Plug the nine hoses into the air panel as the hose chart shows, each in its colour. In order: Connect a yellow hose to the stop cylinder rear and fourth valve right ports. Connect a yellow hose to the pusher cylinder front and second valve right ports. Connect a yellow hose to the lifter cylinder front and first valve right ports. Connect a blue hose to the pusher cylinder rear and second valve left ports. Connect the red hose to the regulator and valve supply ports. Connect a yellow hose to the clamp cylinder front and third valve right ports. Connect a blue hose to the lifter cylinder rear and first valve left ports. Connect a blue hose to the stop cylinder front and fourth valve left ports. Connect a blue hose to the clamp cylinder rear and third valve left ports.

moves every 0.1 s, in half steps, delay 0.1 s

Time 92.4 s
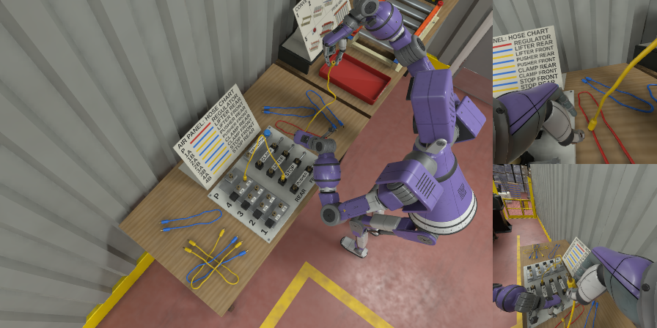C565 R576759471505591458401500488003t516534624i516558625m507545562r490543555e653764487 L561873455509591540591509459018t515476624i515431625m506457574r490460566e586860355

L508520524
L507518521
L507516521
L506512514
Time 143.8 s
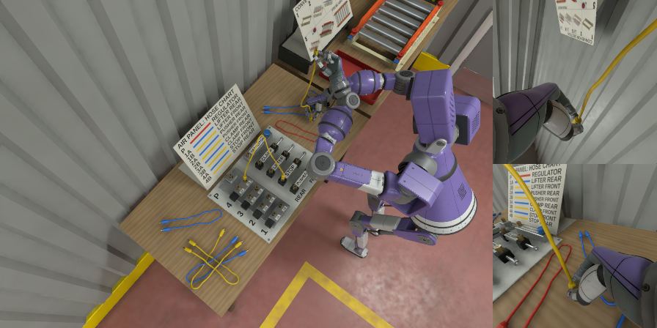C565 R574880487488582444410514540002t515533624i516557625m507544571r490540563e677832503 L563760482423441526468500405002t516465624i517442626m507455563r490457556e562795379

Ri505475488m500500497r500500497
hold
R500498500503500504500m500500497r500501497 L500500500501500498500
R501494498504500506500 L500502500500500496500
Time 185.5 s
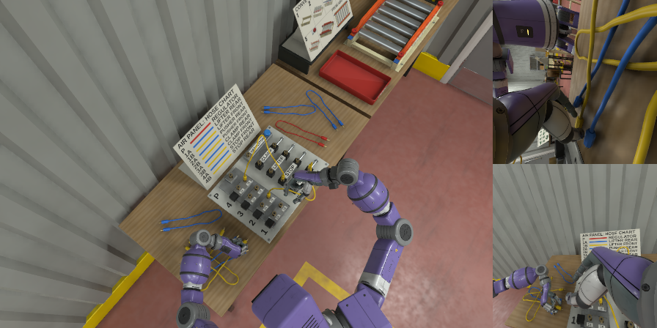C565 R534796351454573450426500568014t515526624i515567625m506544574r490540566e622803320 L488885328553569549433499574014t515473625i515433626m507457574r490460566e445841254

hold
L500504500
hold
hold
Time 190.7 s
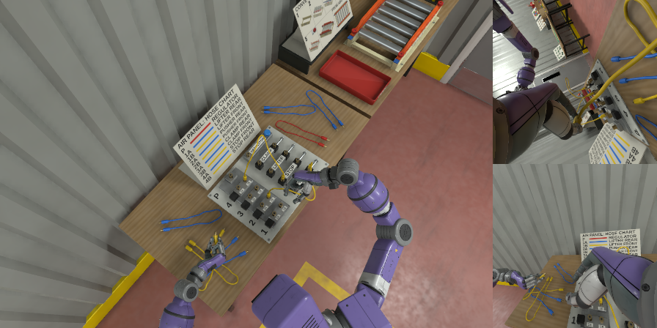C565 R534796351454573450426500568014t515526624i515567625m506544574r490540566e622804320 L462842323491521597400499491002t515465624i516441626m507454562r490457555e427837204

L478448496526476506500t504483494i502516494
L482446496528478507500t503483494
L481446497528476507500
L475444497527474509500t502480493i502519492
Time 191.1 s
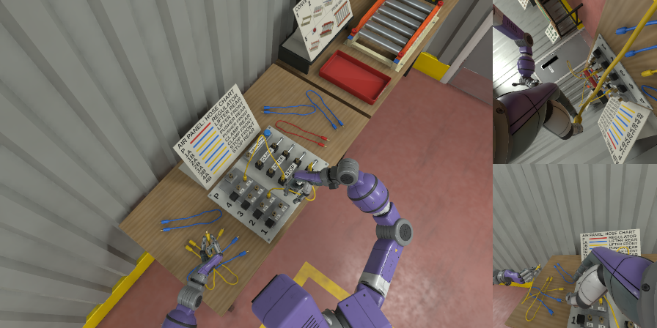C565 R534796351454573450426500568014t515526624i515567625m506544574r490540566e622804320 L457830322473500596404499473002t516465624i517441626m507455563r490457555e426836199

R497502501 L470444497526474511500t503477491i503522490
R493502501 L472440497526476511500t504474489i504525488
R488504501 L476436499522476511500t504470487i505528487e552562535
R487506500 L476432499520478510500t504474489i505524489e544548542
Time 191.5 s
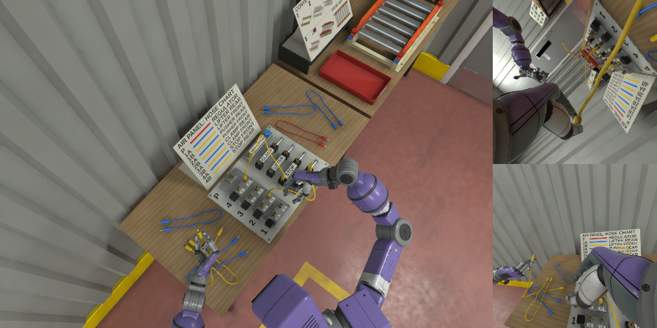C565 R533796351454573450426500568014t515526624i515567625m506544574r490540566e622804321 L451817321457480588410499456002t515465624i516442625m507455563r490457555e437852201

R483508498 L479426498518482509500t503477491i504521491e527530545
R479510498 L479422498516484508500t503481493i503518493m500499499
R473510500 L481420497513486509500t502483494i503516494
R470512501 L483416498512488508500
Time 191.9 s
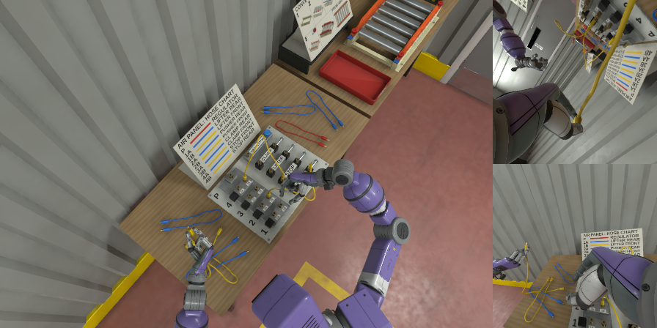C565 R530797350454573450426500567014t515526624i515567625m506544574r490540566e620804322 L445801320448466578417500444002t516465624i516441625m507455563r490457555e443858210

R469514500 L483414498510490507500
R467516499 L483412498508490506500m500501501e483474556
R466516501 L483410498508490506500t502482494i502517494e482468558
R464514500 L483408498508490506500t502479492i503520492e479460556
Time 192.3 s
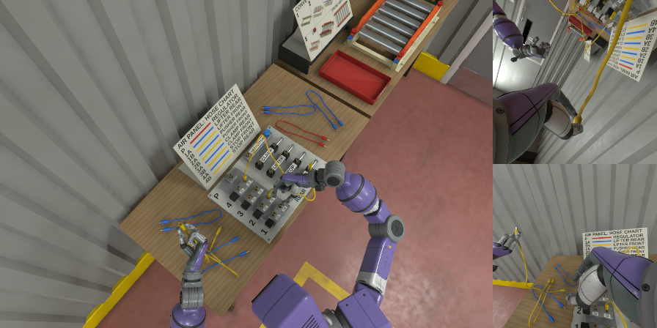C565 R523800351454573450426500567014t515526624i515567625m506544574r490540566e616805324 L441783320444458571422500438002t516465624i516441626m507454562r490457555e440854221

R464514500 L480410499508492506500t503475490i504524490e477454551
R464514500 L480412499508492506500t503472488i505527487
R466516501 L483410498507492508500t504469486i506530485
R467516499 L484416497507492508500t505466483i507533482
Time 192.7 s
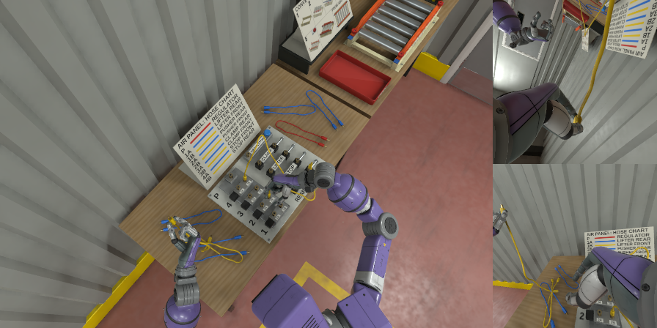C565 R515803351454573450426500567014t515526624i515567625m506544574r490540566e611807326 L437763319441451564426500433001t516465624i516441626m507455563r490457555e435845232

R465516498 L486422497508492506500
R465518498 L486434497506492505500t504466483e490458533
R468522497 L487444498506494505500e494464526
R474522498 L491460500504496504500e497474516
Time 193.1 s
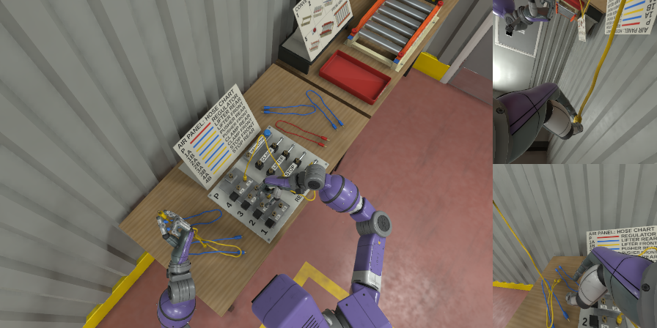C565 R508807351454573450426500567014t515526624i515567625m506544574r490540566e606808327 L434747319440445558430500428001t516464624i516441625m507455563r490457555e431834239

R485512499 L496476500
hold
Lt504467484
Lt503474489i505526488m500499499
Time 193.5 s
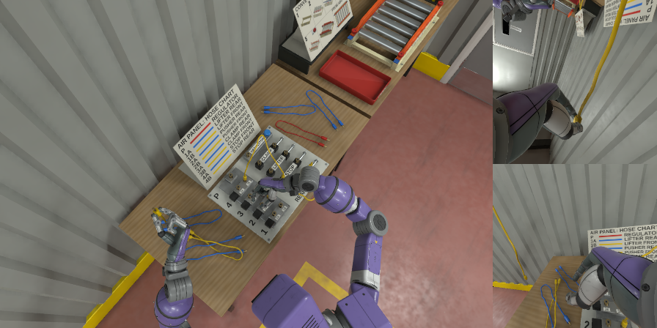C565 R505810351454573450426500567014t515526624i515567625m506544574r490540566e604809328 L433741318440443556432500427001t516464624i516441625m507455563r490457555e431830241

R500500500 Lt501483494i503518493r500500499
Lt501484495i503517494
R494506499 L498498499500498500500
R483518498 L496490498502498501500r500500501
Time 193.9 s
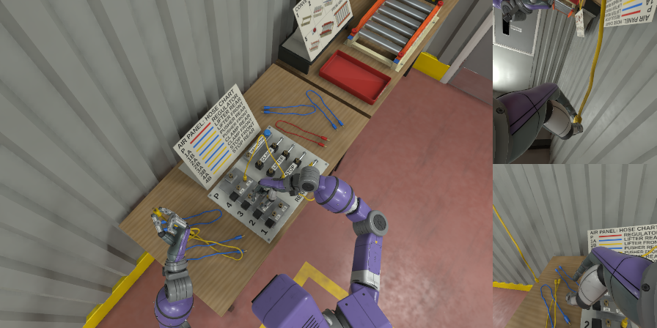C565 R505810351454573450426500568014t515526624i515567625m506544574r490540566e604809328 L433741318440443556431500427002t516465625i516441626m507454562r490457555e431830241

R475528497 L496488500501498503500
R472534497 L496496500501498503500
R471536495 L497506501
R473538496 L500514500
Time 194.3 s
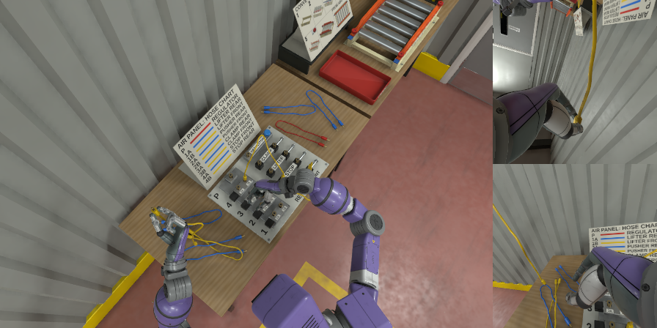C565 R500815350454573450426500568014t515526624i515567625m506544574r490540566e602812328 L432739318440442555433500426002t515465625i516441626m507454562r490457556e430829242

R475538497 L500518500
R473538496 L500518500
R473538496 L500520500
R473538496e487512500 L500520500
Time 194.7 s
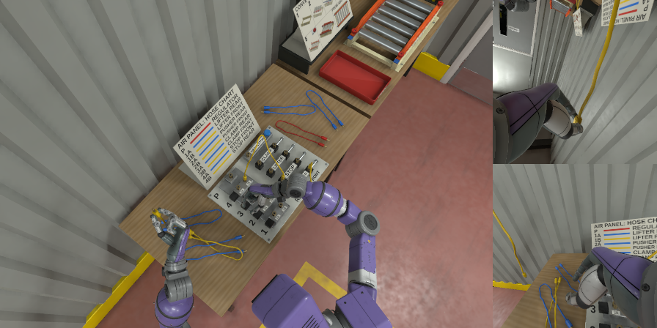C565 R494823349454573450426500567014t515526624i515567625m506544574r490540566e599816328 L432743318440441554433500426003t515465625i516441626m507454562r490457556e431832240

R475540497e487512500 L500520500
R475538497e487514500 L500518500
R474538494 L500518500
R474538494 L500518500
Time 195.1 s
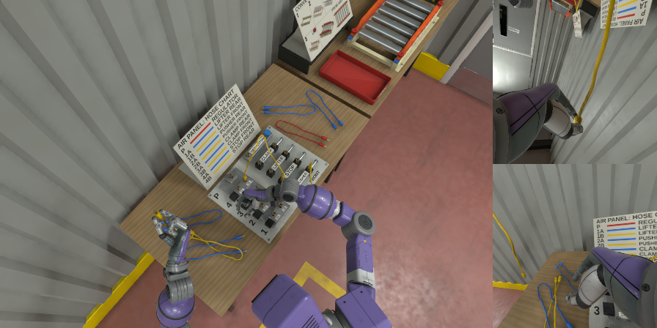C565 R489831348454573450426500567014t515526624i515567625m506544574r490540566e595819328 L432747318440441555433500426003t515465625i516441626m507454562r490457556e432836238

R473538496 L500518500
R473540496 L500520500
R473538496 L500520500
R473538496 L500520500
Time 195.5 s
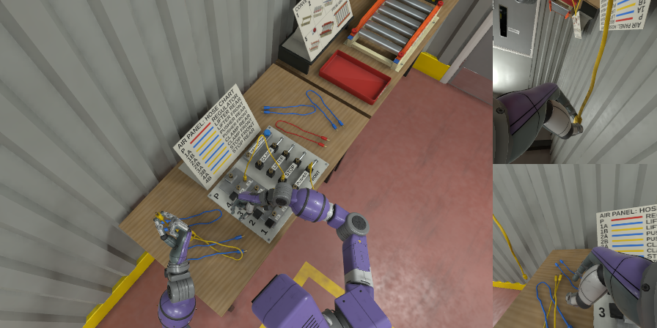C565 R483839347454573450426500567014t515526624i515567625m506544574r490540566e591822328 L432751318440441554433500426003t515465625i516441626m507454562r490457556e433839236

R473538496 L500518500
R473538496 L500520500
R475538497500500500500 L500518500
R478534496 L500518500
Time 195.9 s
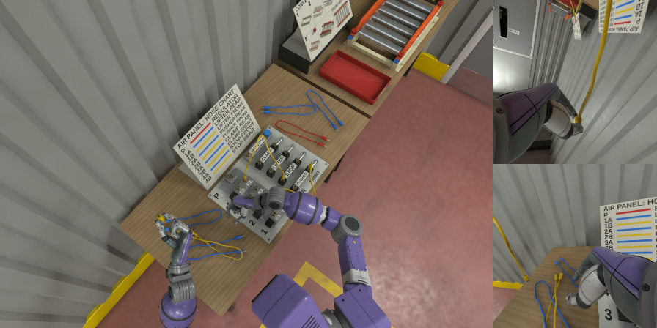C565 R478847347454573450426500567014t515526624i515567625m506544574r490540566e586826327 L432755318440441554433500426003t515465625i516441626m507454562r490457556e434842234

R479530497 L500516500
R482526496 L500514500
R486524497 L500510500
R487520498 L500508500
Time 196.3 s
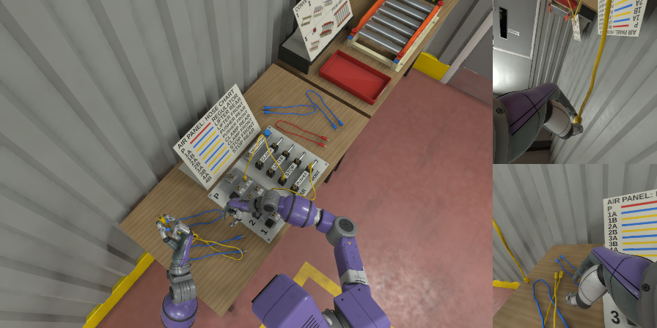C565 R473854346454573449426500567014t515526624i515567625m506544574r490540566e582829326 L432759318440441554433500426003t515465625i516441626m507454562r490457556e435844232

R489514499 L500508500e508510502
R494510499 Le507508504
R496506500 L500502500
R498502499 L500500500
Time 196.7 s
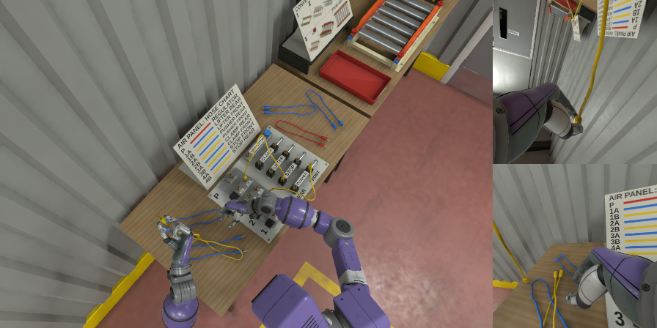C565 R471857345454573450426500567014t515526624i515567625m506544574r490540566e580831326 L432760318440441554433500426003t515465625i516441626m507454562r490457556e436846232

hold
hold
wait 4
R492504494499500502500t500498500i500503500
R484510488498502504500e494502499
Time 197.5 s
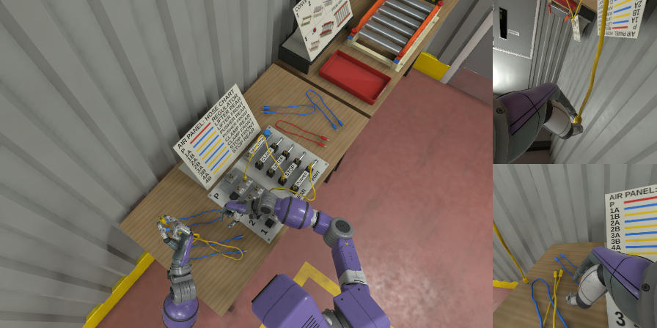C565 R471858345454573450426500567014t515526624i515567625m506544574r490540566e580831326 L432760318440441554433500426003t515465625i516441626m507454562r490457556e436846232

R469520476497504505500
R460524469496508507500
R451532460496508509500
R443532456495510511500
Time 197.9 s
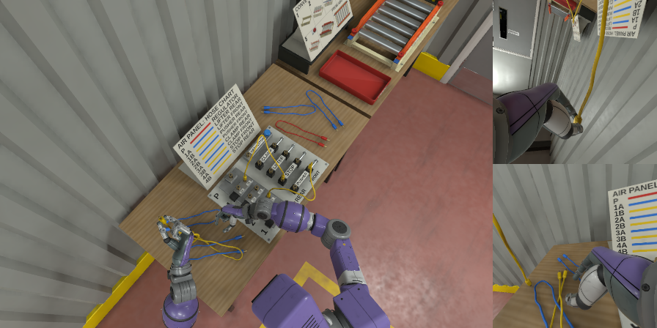C565 R465861341450571450428499570017t514524624i515570625m506544574r490540566e577833325 L432760318440441554433500426003t515465625i516441626m507454562r490457556e436846232

R442536456494510513500
R442534456494510513500
R443534456495510511500
R442536456495510511500
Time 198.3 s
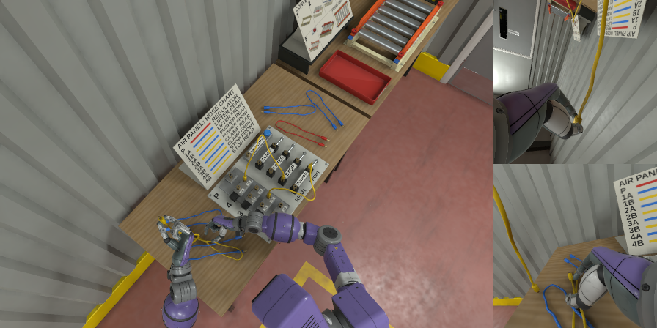C565 R452868332441564450433496574017t514524624i515570625m506544574r490540566e570841320 L432760318440441554433500426003t515465625i516441626m507454562r490457556e436846232

R443536456495510511500
R443536456495510511500
R443532456495508511500
R446528460496508509500e452526456
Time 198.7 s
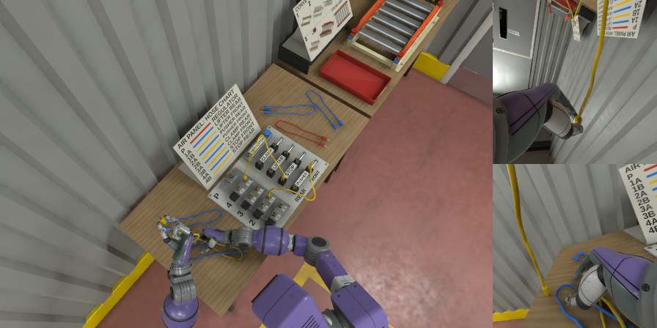C565 R440875323433557452439495579017t514524624i515570625m506544574r490540566e560849311 L432760318440441554433500426003t515465625i516441626m507454562r490457556e436846232

R454520466497506505500
R462514472498504504500
R467508477
R469504478
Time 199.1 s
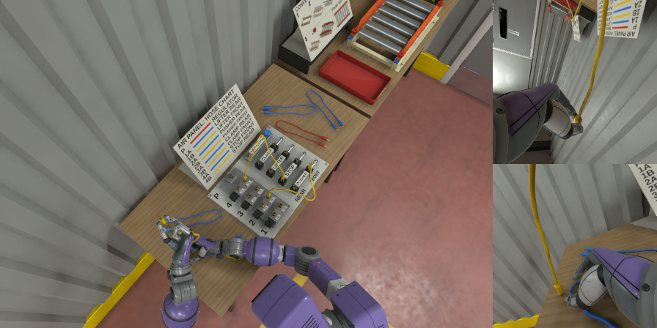C565 R430880315429553453442494581017t514524624i515570625m506544574r490540566e551853304 L432760318440441554433500426003t515465625i516441626m507454562r490457556e436846232

R472500480
R478502482e478494489
R484502488e484490497
R487500494e488490501
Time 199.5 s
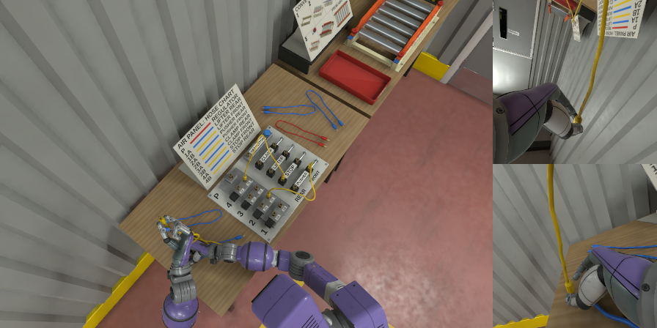C565 R424880311429552453442494581017t514524624i515570625m506544574r490540566e546853300 L432760318440441554433500426003t515465625i516441626m507454562r490457556e436846232

Re493496501
hold
R500498500
hold
